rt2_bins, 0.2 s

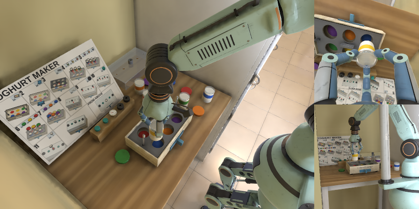R 407 257 997, 0 1 -100, 28 96 1, 40, tips 0 -29 145, 24 14 145, -24 14 145. Base. Camera 221 545 1527, 34 -53 -78, -81 -59 4

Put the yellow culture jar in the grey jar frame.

0 150 100 129 128 129 113 209 128 128 128 128 128 128 128 128 128 128 128 128
